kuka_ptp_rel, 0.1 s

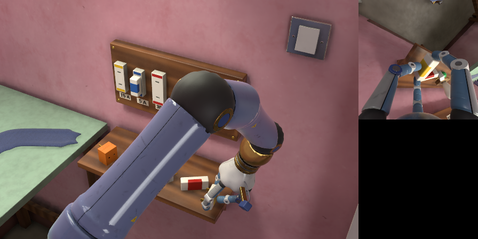R joints 32 46 14 94 14 50 -122, 525 -93 849, 0 37 -93, -2 93 37, 42, tips 0 -1 142, 38 18 149, -39 19 148. Torso joints 530. Camera -210 -335 1672, 72 35 -60, 43 -90 0

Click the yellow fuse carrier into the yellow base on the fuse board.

PTP_REL {A1 0.06, A2 0.01, A3 0.00, A4 -0.02, A5 -0.01, A6 0.03, A7 -0.04}
GRIP(26.8)
